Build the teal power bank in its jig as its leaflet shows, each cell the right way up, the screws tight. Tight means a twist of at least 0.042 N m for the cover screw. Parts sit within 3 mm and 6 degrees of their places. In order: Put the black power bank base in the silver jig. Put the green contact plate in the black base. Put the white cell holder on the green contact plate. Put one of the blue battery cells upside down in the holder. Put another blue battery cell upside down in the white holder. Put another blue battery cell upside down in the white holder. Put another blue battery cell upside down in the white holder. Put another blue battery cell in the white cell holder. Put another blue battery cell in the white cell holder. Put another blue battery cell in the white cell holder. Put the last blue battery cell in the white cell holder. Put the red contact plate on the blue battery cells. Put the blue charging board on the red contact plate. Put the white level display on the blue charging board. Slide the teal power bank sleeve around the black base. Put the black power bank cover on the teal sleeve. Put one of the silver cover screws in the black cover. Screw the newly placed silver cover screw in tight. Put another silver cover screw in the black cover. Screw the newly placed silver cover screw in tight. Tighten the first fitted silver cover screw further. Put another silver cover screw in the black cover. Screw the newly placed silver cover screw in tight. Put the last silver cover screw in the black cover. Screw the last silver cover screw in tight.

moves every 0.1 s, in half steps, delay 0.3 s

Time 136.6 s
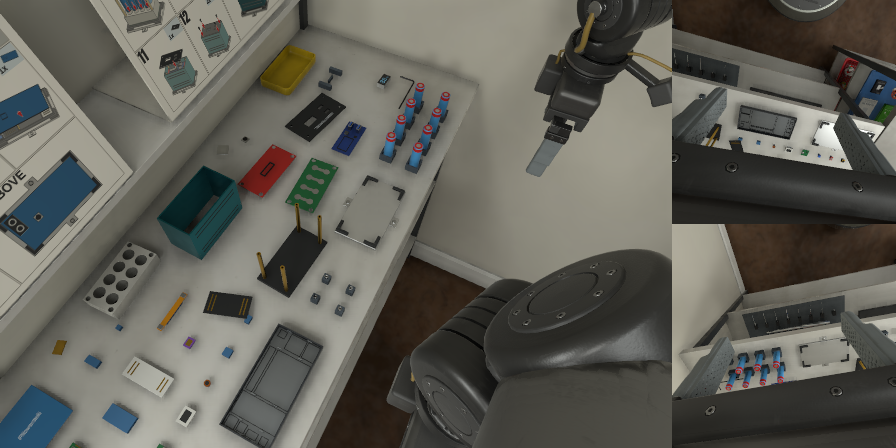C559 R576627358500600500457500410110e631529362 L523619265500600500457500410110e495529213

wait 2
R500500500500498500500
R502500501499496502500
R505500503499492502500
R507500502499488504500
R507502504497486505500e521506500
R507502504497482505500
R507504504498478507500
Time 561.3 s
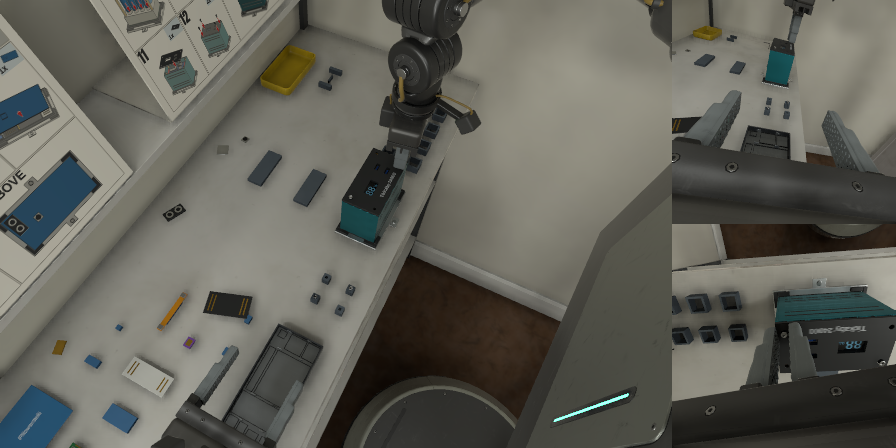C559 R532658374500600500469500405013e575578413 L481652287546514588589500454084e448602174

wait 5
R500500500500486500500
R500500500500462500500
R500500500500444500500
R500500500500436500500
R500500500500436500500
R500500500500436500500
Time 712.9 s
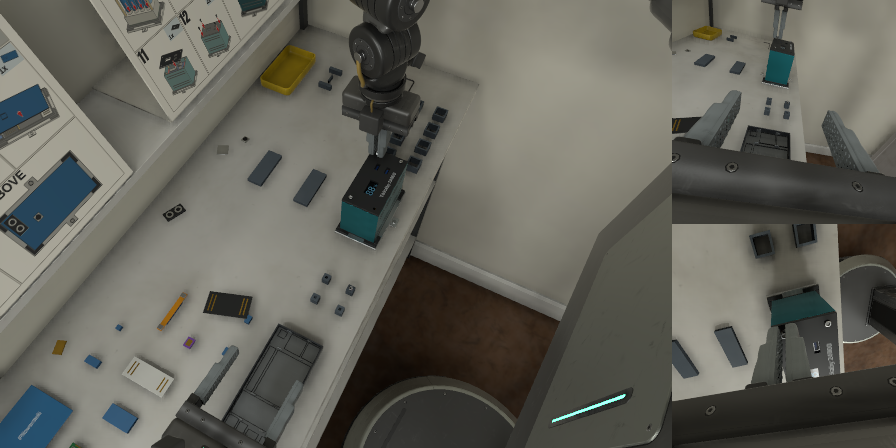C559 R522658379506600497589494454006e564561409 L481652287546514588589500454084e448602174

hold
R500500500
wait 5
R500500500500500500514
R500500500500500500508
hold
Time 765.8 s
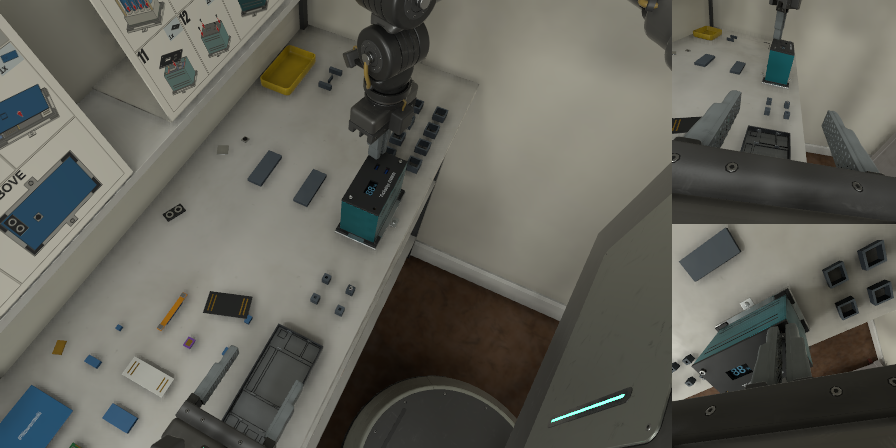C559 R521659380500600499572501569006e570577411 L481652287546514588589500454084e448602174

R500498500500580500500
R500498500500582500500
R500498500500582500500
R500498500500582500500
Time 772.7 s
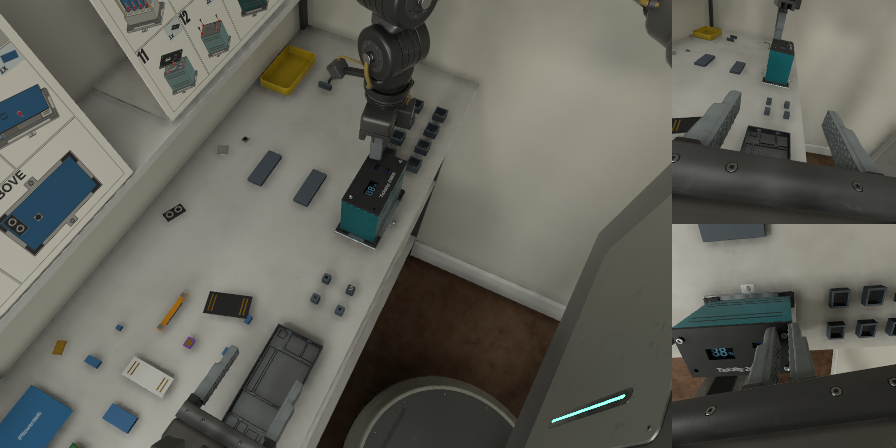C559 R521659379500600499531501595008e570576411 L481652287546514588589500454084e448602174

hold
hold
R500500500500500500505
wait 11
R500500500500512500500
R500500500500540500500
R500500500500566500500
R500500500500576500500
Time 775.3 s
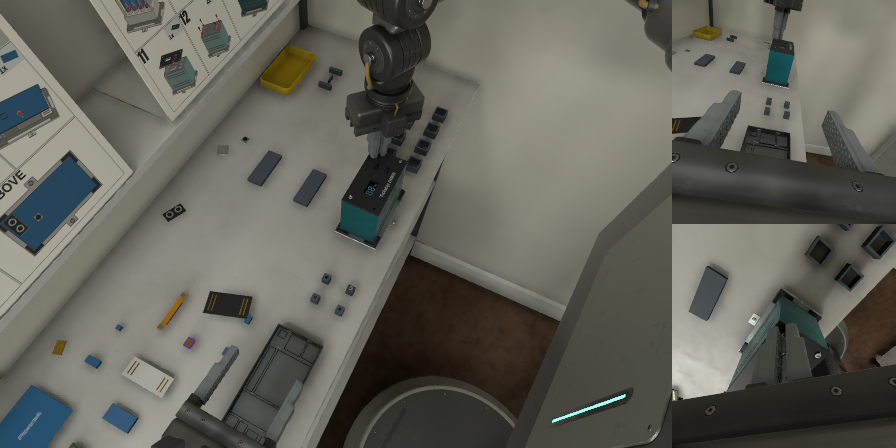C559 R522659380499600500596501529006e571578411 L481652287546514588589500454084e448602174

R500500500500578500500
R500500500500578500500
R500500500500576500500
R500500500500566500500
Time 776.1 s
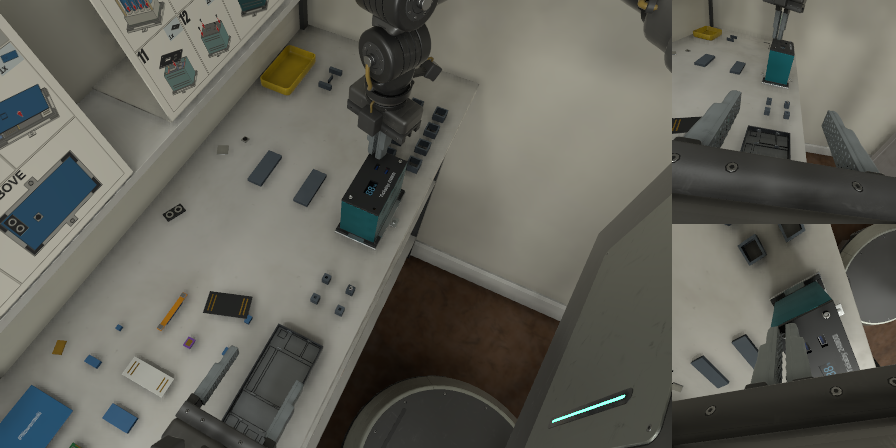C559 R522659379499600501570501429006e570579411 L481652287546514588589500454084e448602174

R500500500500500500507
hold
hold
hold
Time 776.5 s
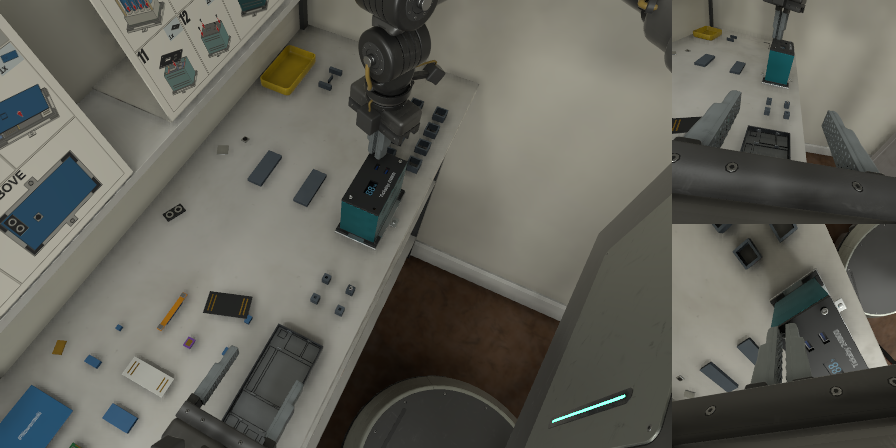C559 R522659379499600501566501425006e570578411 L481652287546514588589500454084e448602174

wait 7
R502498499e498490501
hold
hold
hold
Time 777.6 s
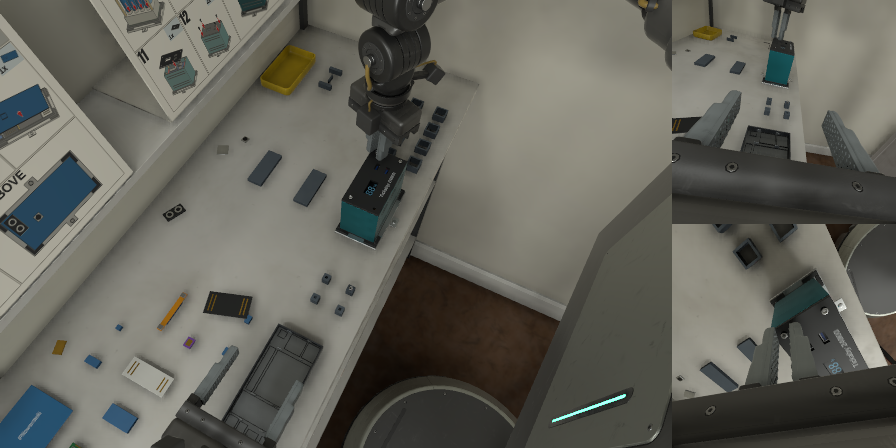C559 R522659379499600501566501425013e570577411 L481652287546514588589500454084e448602174

R500500500500500500487
hold
hold
R500500500
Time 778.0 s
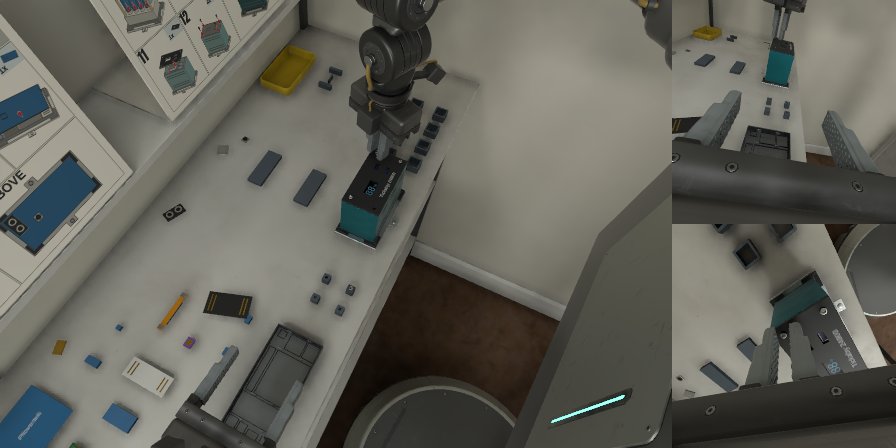C559 R522659379499600501566501425013e570576411 L481652287546514588589500454084e448602174

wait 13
R500500500500508500500
R500500500500520500500
R500500500500528500500
R500500500500532500500
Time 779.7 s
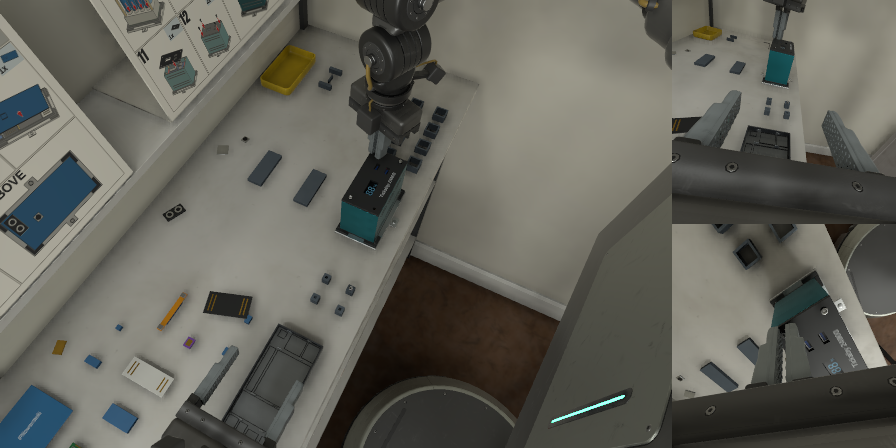C559 R522659379499600501566501425006e570576411 L481652287546514588589500454084e448602174

R500500500500532500500
R500500500500532500500
R500500500500532500500
R500500500500532500500
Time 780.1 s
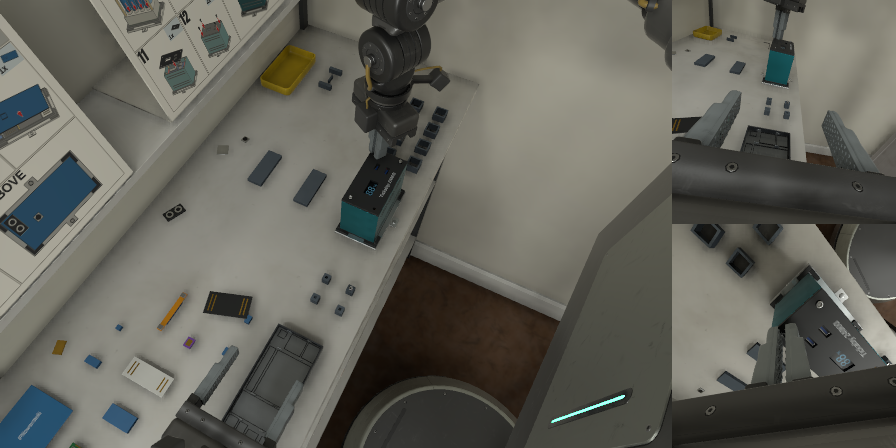C559 R522659379500600501549501413006e570577411 L481652287546514588589500454084e448602174

R500500500498532501500
R500500500498532501500
R500500500501530502500
R500500500500532500500
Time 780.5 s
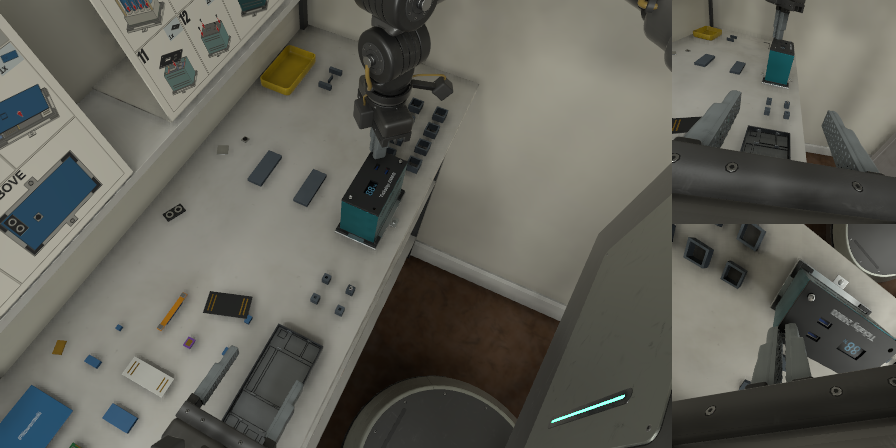C559 R522659379500600501528501404006e570577411 L481652287546514588589500454084e448602174

R500500500500532500500
R500500500500532500500
R500500500500532500500
R500500500500532500500
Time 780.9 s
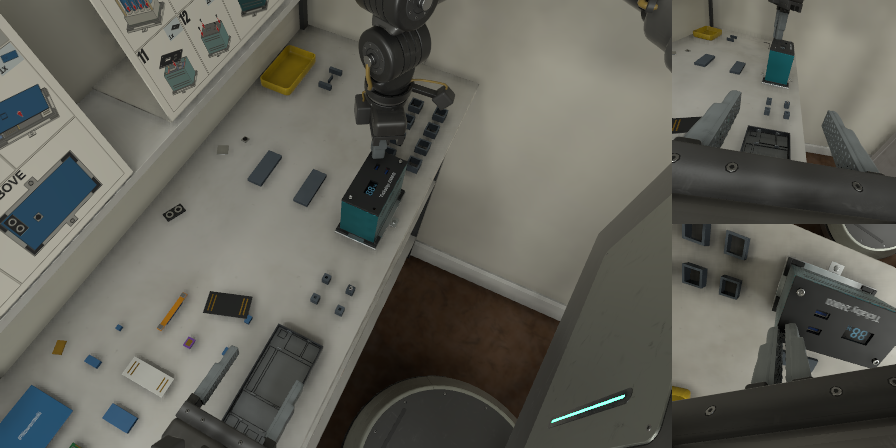C559 R522659379500600500505500400006e570578411 L481652287546514588589500454084e448602174

R500500500500532500500
R500500500501530502500
R500500500501524502500
hold
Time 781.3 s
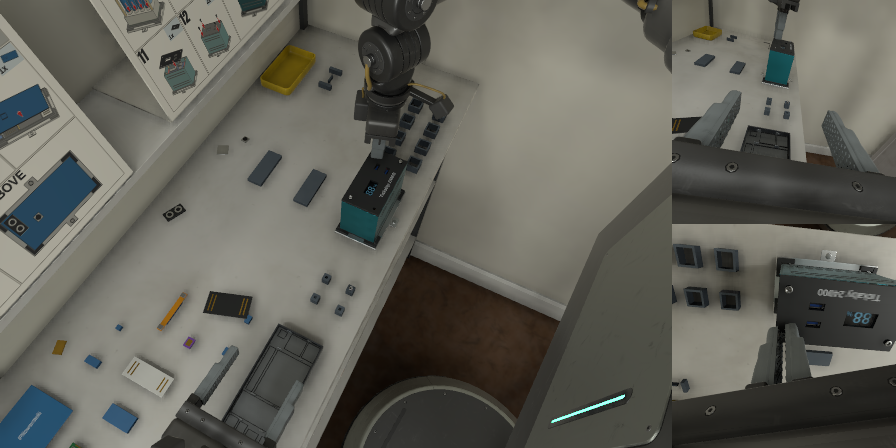C559 R522659379500600501482501402006e570578411 L481652287546514588589500454084e448602174

R500500500500504500500
hold
hold
R500500500500500500514
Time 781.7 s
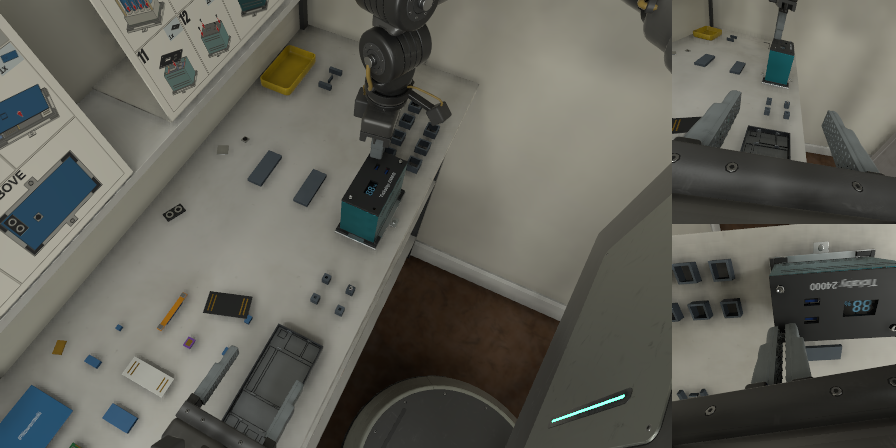C559 R522659379499600501468501405006e570578411 L481652287546514588589500454084e448602174

R500500500500500500507
hold
hold
hold
hold
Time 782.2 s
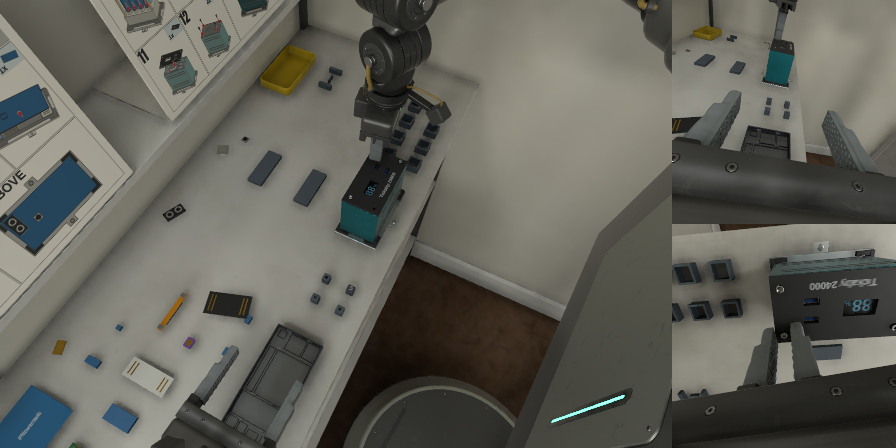C559 R522659379499600501468501405020e570578411 L481652287546514588589500454084e448602174

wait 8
R500500500500486500500
R500500500500462500500
R500500500500444500500
R500500500500436500500
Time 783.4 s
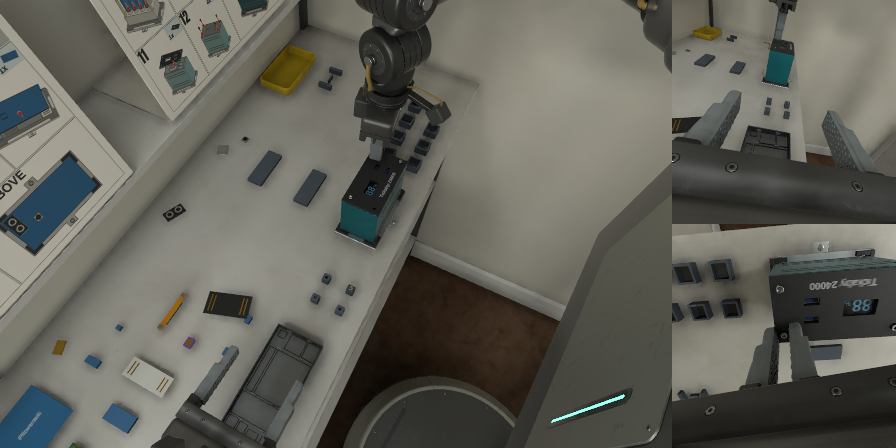C559 R522659379499600501469501405013e570578411 L481652287546514588589500454084e448602174

R500500500500434500500
R500498500502436499500
R500498500502436499500
R500500500500436500500
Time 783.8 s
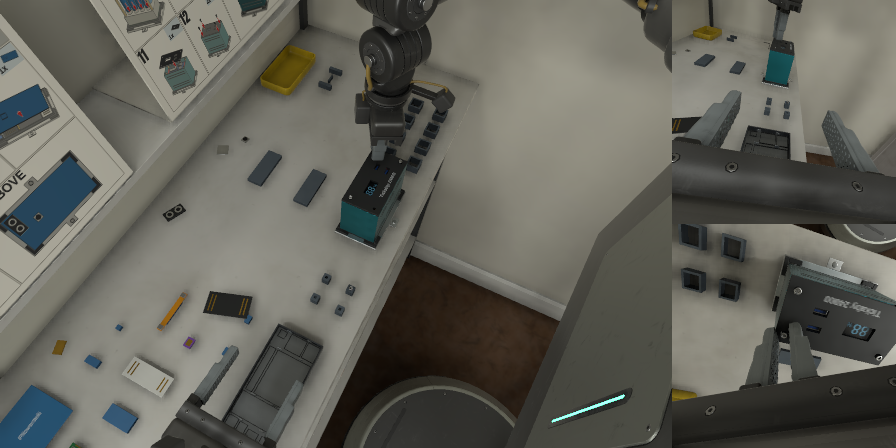C559 R522659379499600501509501400013e570578411 L481652287546514588589500454084e448602174

R500500500500436500500
R502500501502436499500
R502500499502436499500
R500500500499436498500
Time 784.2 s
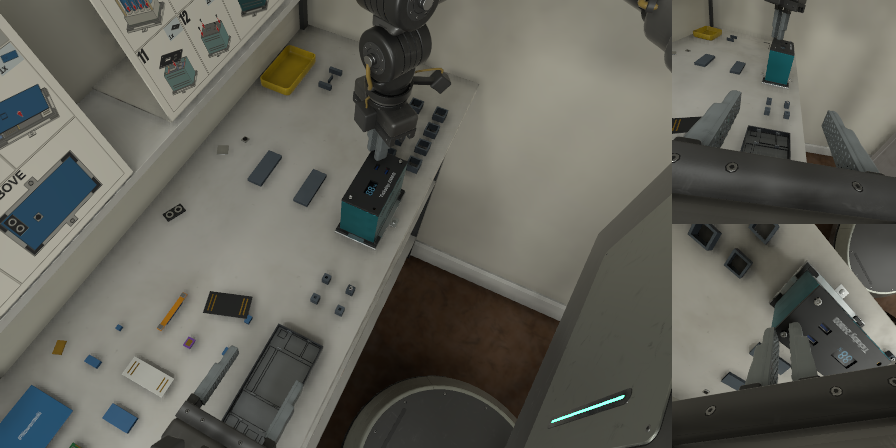C559 R521659379499600500553501415013e570578411 L481652287546514588589500454084e448602174

R500500500499436498500
R500500500500436500500
R502500499500436500500
R502500499500438500500
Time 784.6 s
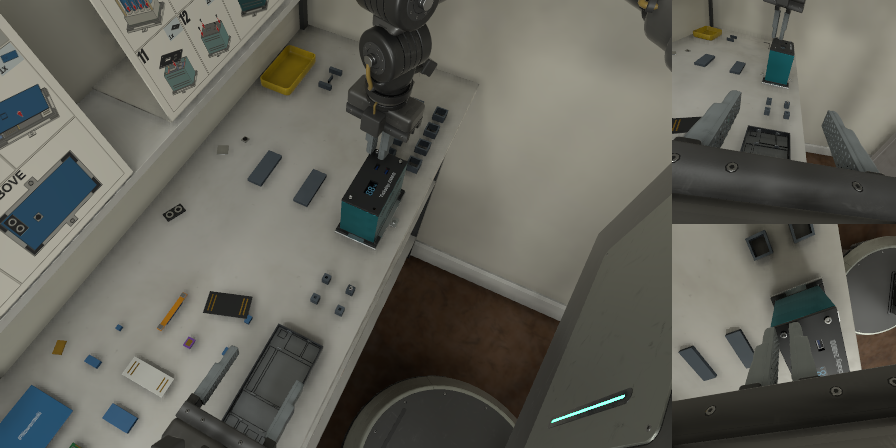C559 R522659380499600500585501448013e570578411 L481652287546514588589500454084e448602174

R500500500502438499500
R500500500502436499500
R499498498500436500500
R499500498500436500500
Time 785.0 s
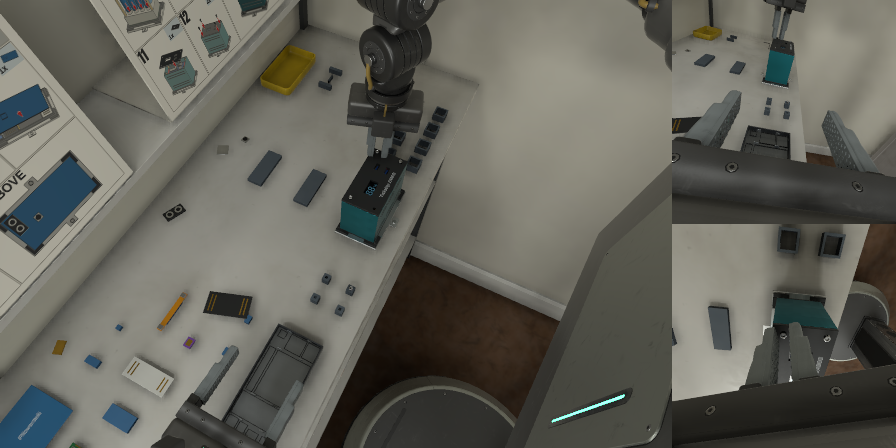C559 R522659379499600500600501491013e570577411 L481652287546514588589500454084e448602174

R500500500500436500500
R500500500500436500500
R500500500500436500500
R500500500500436500500
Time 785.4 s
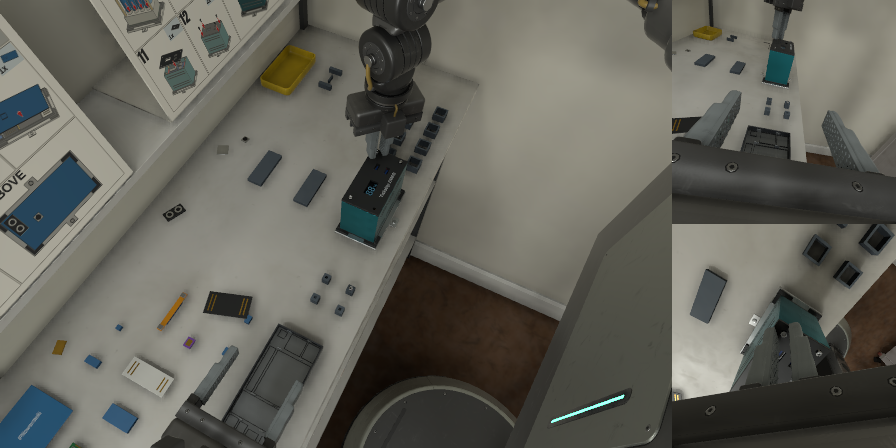C559 R522659379499600501593500537013e570577411 L481652287546514588589500454084e448602174

R500500500500436500500
R500500500502436499500
R500500500502436499500
R500498500500450500500
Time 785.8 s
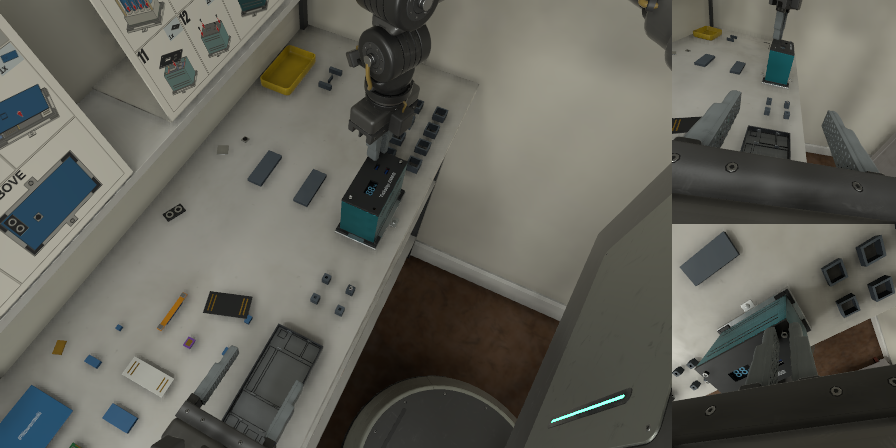C559 R522659379499600500566500575013e570576411 L481652287546514588589500454084e448602174

R500498500500474500500
R500500500500494500500
hold
R500500500
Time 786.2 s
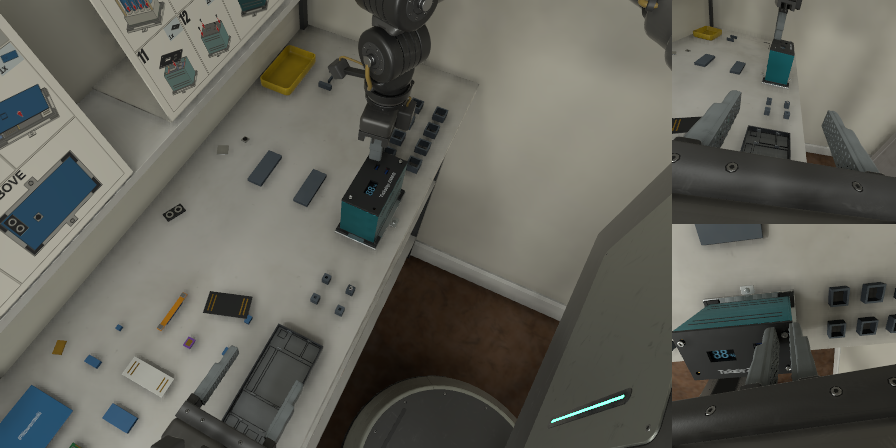C559 R521659379499600500532500595013e570576411 L481652287546514588589500454084e448602174

hold
hold
hold
R501500502500500500487
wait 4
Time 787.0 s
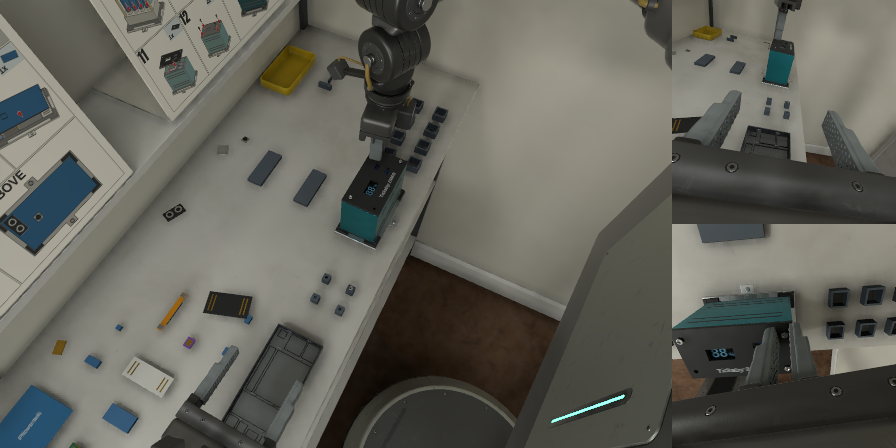C559 R521659379499600501532500595013e570576411 L481652287546514588589500454084e448602174

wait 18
R502500499500518500500
R502500499500550500500
R502500499500572500500
R502500499498580501500
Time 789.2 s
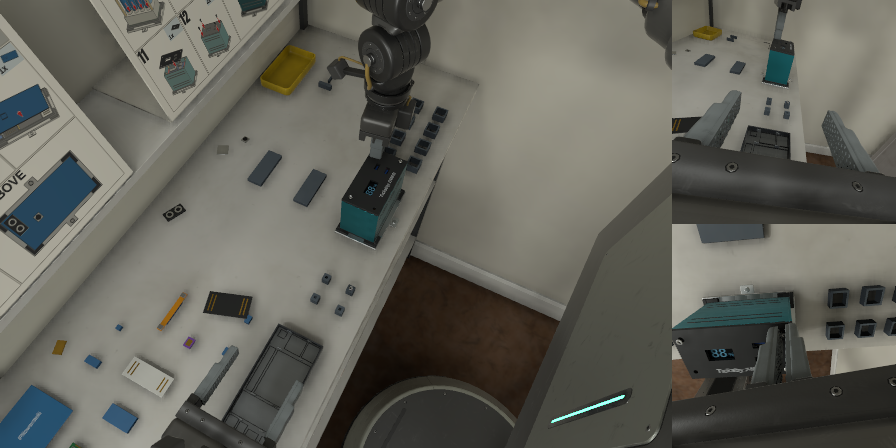C559 R521659380499600501533500594006e570576411 L481652287546514588589500454084e448602174

R502500499498582501500
R500500500500582500500
R500500500500582500500
R500500500500584500500
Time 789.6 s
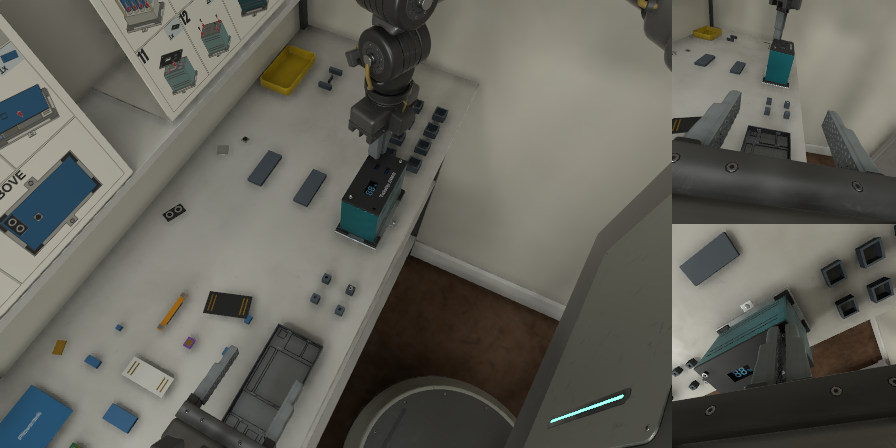C559 R522659380499600500575500566006e570577411 L481652287546514588589500454084e448602174

R500500500500584500500
R502500499498582501500
R502500499499582502500
R500500500500582500500
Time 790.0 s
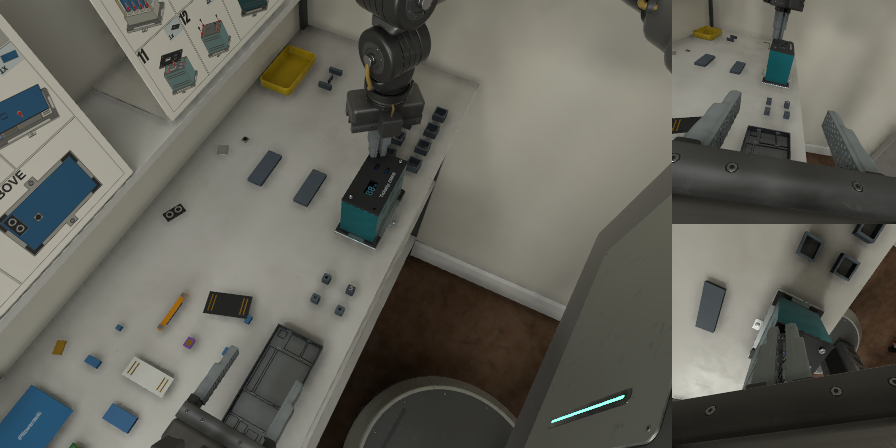C559 R522659380499600501599500512006e570579411 L481652287546514588589500454084e448602174

R500500500500582500500
R502500499500582500500
R500500500500582500500
R500500500498584501500
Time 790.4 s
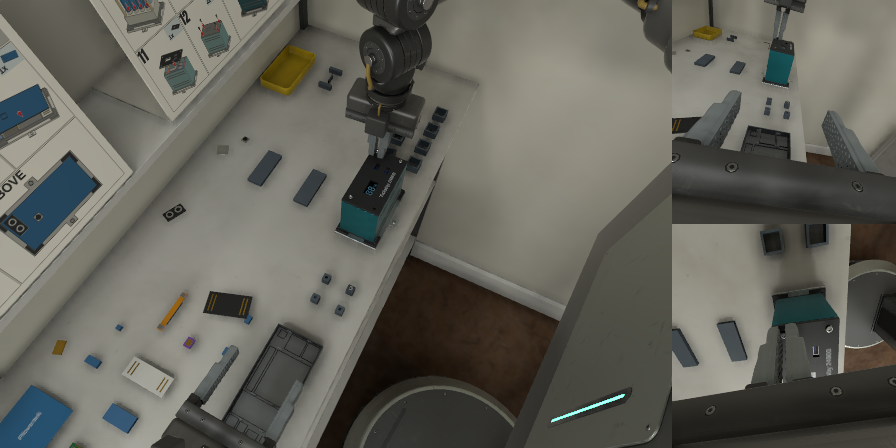C559 R522659380499600501589501454006e571579411 L481652287546514588589500454084e448602174

R500500500499582502500
R500500500501582502500
R500498500500582500500
R500498500500584500500
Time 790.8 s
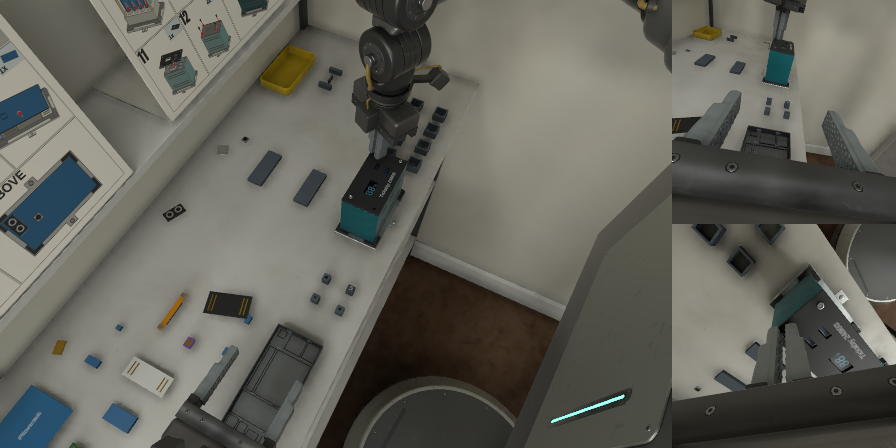C559 R522659380499600501548501412006e570579411 L481652287546514588589500454084e448602174

R499498498498584501500
R500498500498564501500
R500498500500532500500
hold
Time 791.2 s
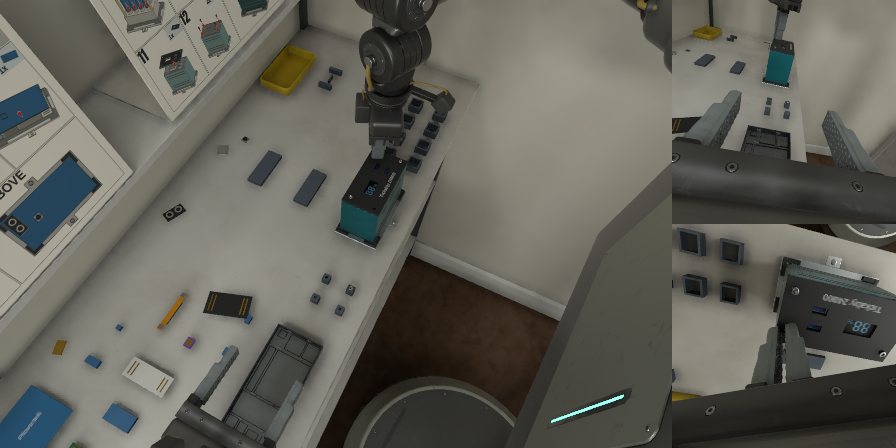C559 R522659379499600501489501401006e570578411 L481652287546514588589500454084e448602174

hold
hold
R500500500500500500515
R500500500500500500507
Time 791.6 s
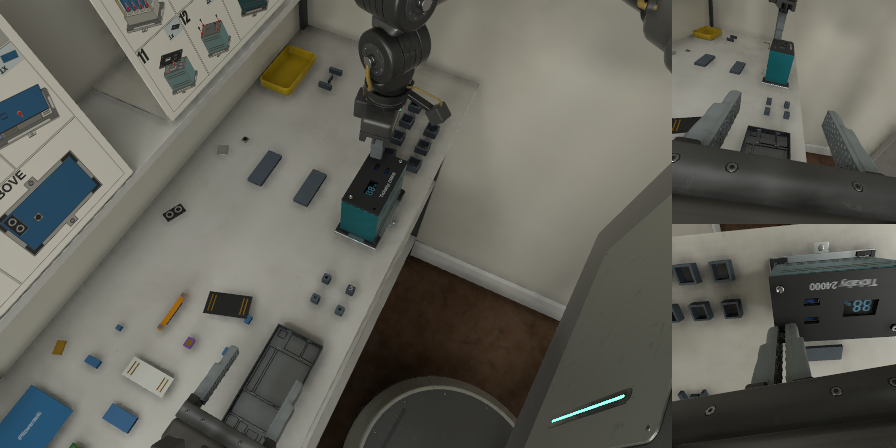C559 R522659379500600501468501405006e570578411 L481652287546514588589500454084e448602174

hold
hold
hold
hold
hold
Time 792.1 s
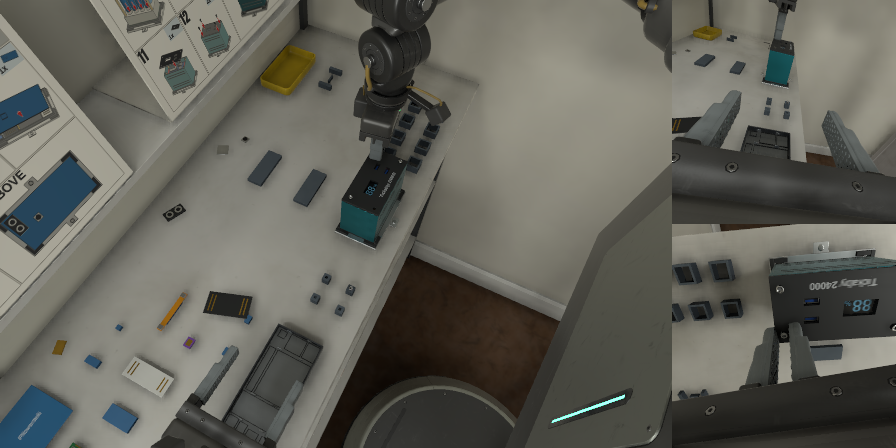C559 R522659379500600501468501405013e570578411 L481652287546514588589500454084e448602174

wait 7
R500500500500486500500
R500500500500462500500
R500500500500444500500
R500498500500436500500
R500498500500436500500
R500500500502436499500
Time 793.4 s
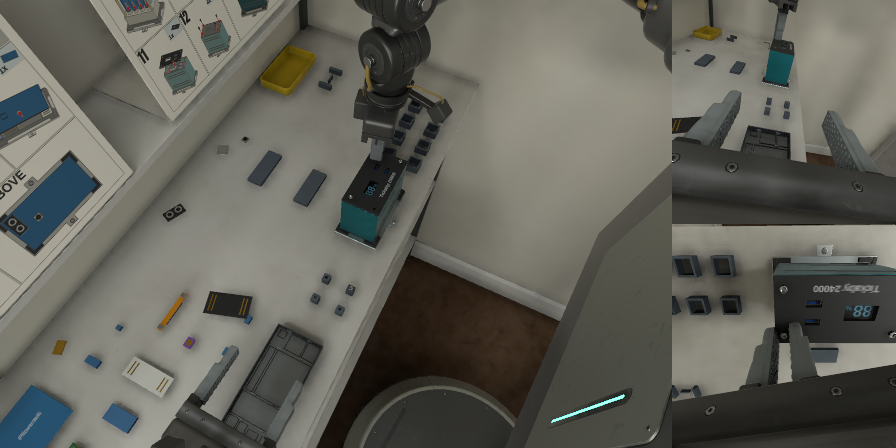C559 R522659379500600501480501402013e570578411 L481652287546514588589500454084e448602174

R502500499502436499500
R500500500500436500500
R501500502500436500500
R501500502502436499500
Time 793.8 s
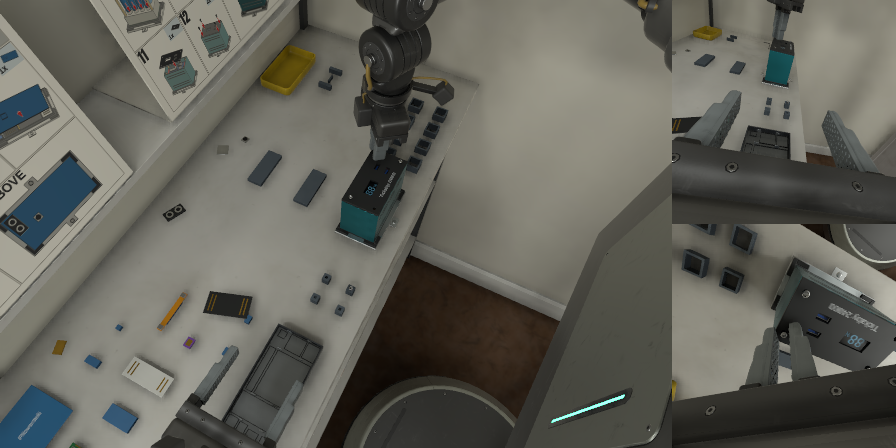C559 R522659379499600501525501403013e570578411 L481652287546514588589500454084e448602174

R500500500502436499500
R499500498499436498500
R500500500499436498500
R500500500500438500500
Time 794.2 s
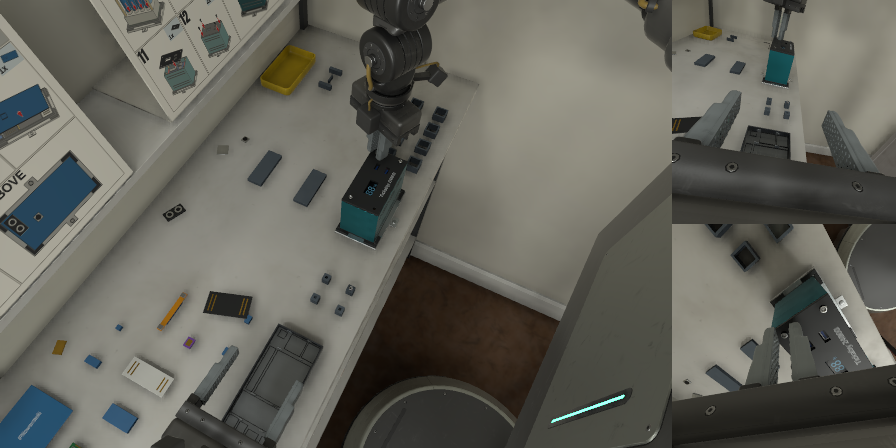C559 R522659380499600501567502425013e570577411 L481652287546514588589500454084e448602174

R502500499500436500500
R502500499500436500500
R500500500500436500500
R500500500500436500500
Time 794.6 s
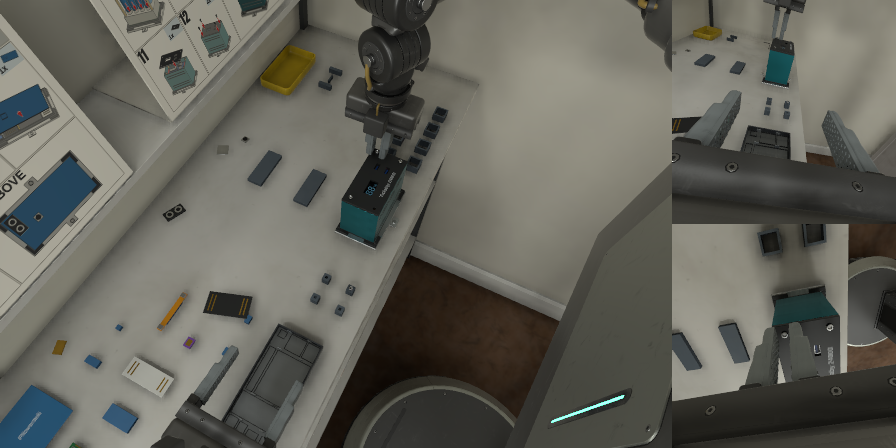C559 R522659380499600501593501462013e570577411 L481652287546514588589500454084e448602174

R500500500502436499500
R500500500502436499500
R499498498500436500500
R499498498500438500500
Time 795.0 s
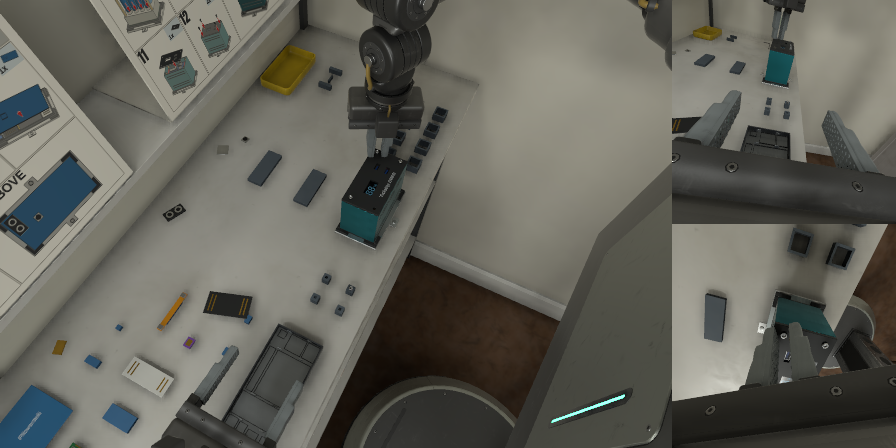C559 R522659380499600500600501509013e570577411 L481652287546514588589500454084e448602174

R500500500500436500500
R500500500500436500500
R501500502500436500500
R501500502500436500500
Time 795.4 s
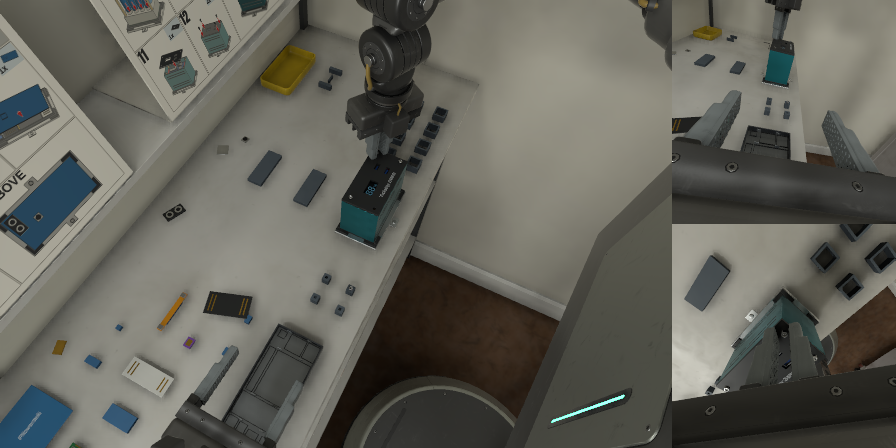C559 R522659379499600501588500547013e570576411 L481652287546514588589500454084e448602174

R500500500500436500500
R500500500502450499500
hold
R500500500500494500500
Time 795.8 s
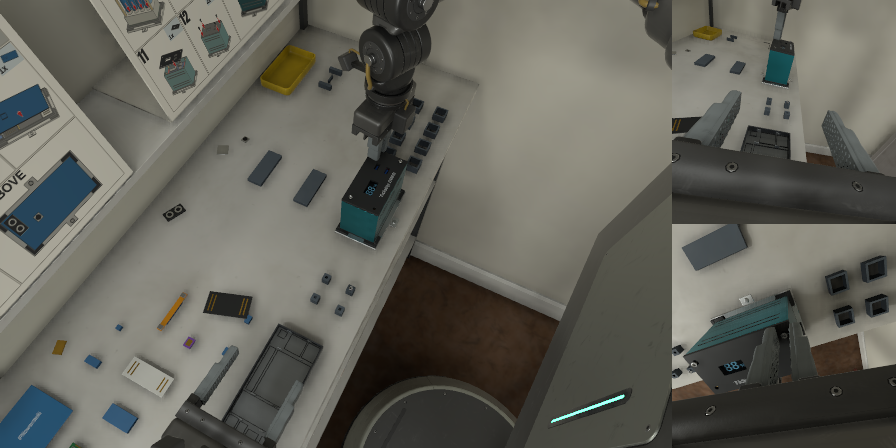C559 R521659380499600500552500585013e570576411 L481652287546514588589500454084e448602174

hold
hold
hold
hold
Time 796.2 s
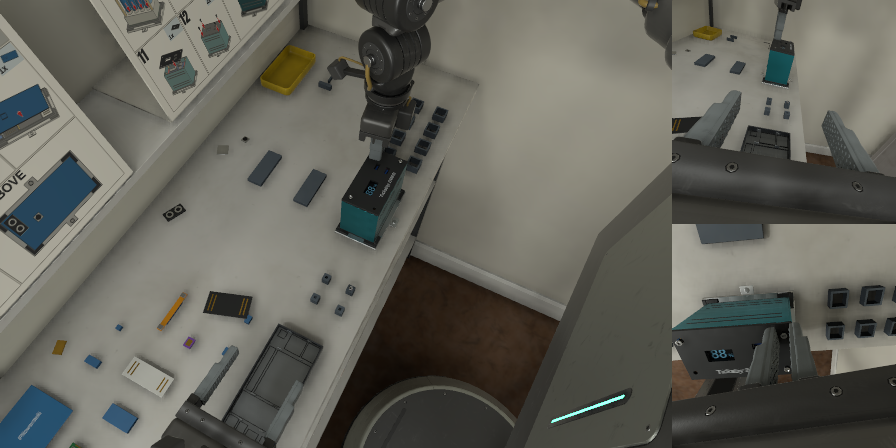C559 R521659380499600501532500595013e570576411 L481652287546514588589500454084e448602174

hold
R502498499500500500487
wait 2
R500500500
hold
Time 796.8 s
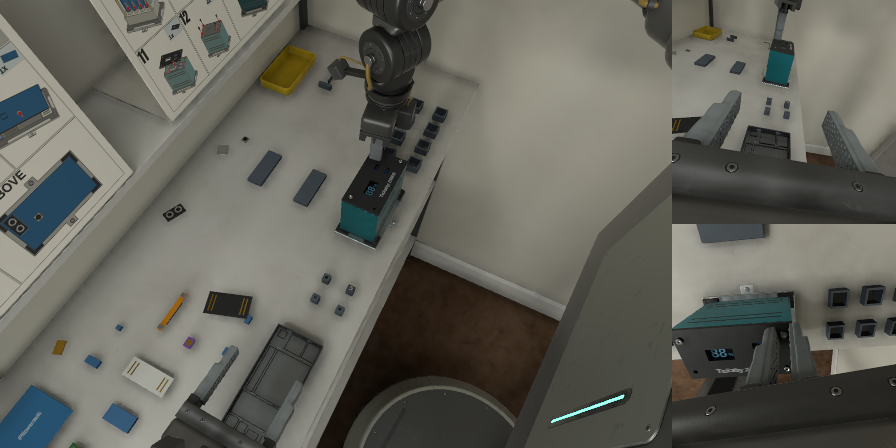C559 R522659379499600500532500595013e570576411 L481652287546514588589500454084e448602174

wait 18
R500500500500518500500
R500500500500550500500
R500500500500574500500
R500500500500580500500
R500500500501582502500
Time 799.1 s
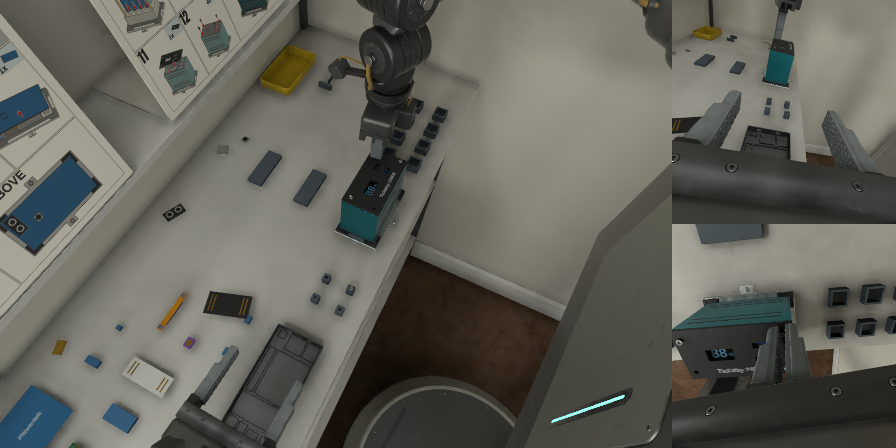C559 R522659379499600500536500593006e570576411 L481652287546514588589500454084e448602174

R500500500499582502500
R500500500498582501500
R500500500498584501500
R500500500500582500500
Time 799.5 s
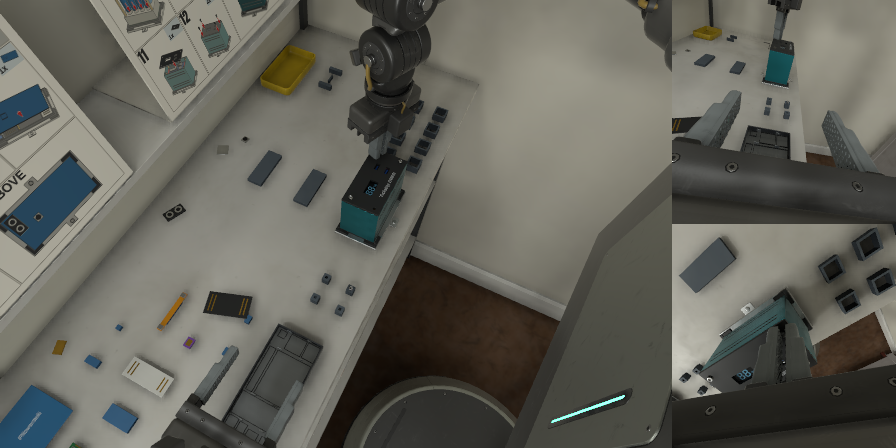C559 R522659379499600501580500560006e570577411 L481652287546514588589500454084e448602174

R500500500500582500500
R500500500500582500500
R500500500500584500500
R500500500500582500500
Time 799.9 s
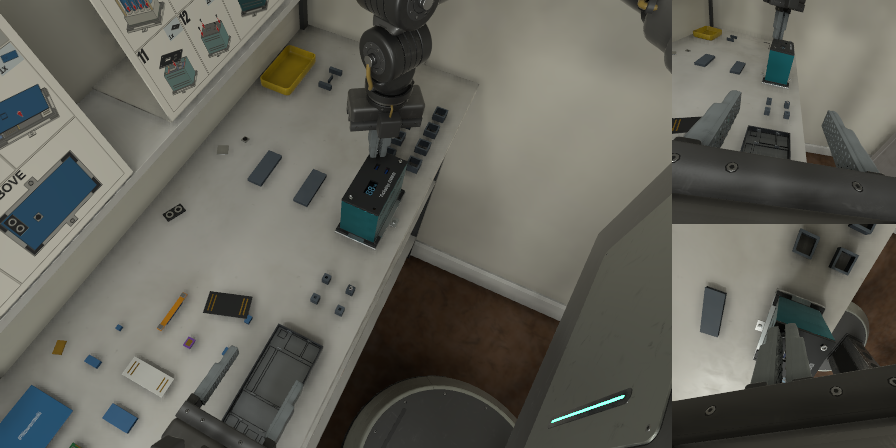C559 R522659379499600501600501504006e571579411 L481652287546514588589500454084e448602174

R500500500500582500500
R500500500499582502500
R500500500499584502500
R500500500500584500500
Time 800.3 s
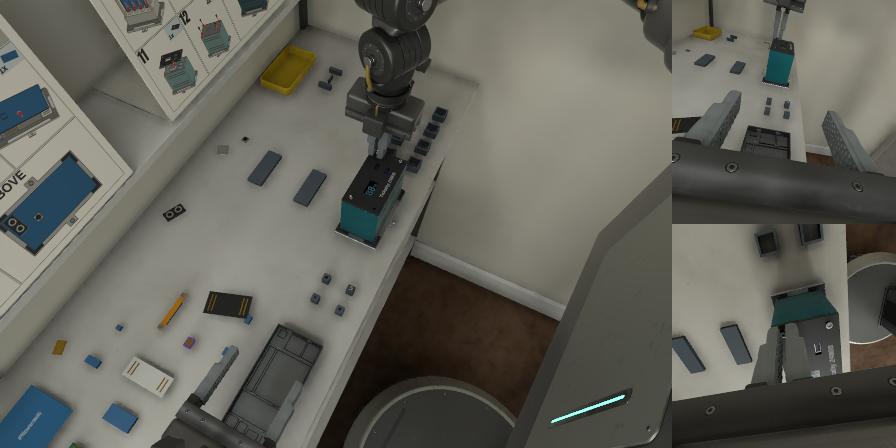C559 R522659379499600501585501448006e570578411 L481652287546514588589500454084e448602174

R500500500500582500500
R500500500500582500500
R500500500498582501500
R501500502498582501500
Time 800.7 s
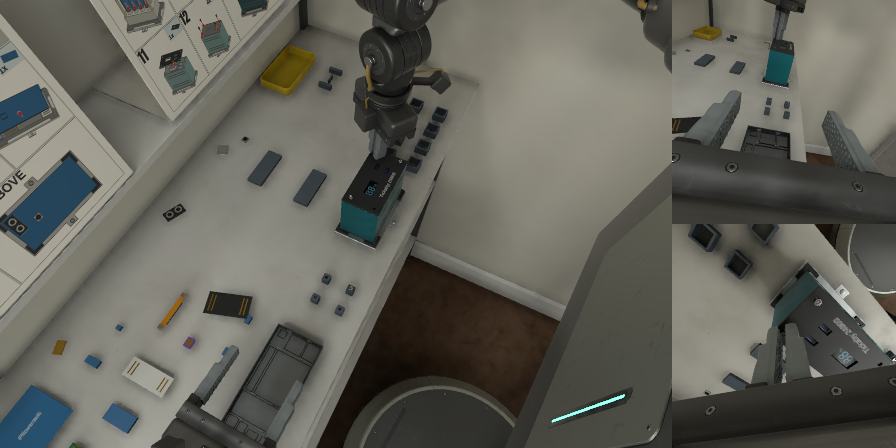C559 R522659379499600501540501409006e570578411 L481652287546514588589500454084e448602174

R500500500501564502500
R500500500501532502500
hold
hold
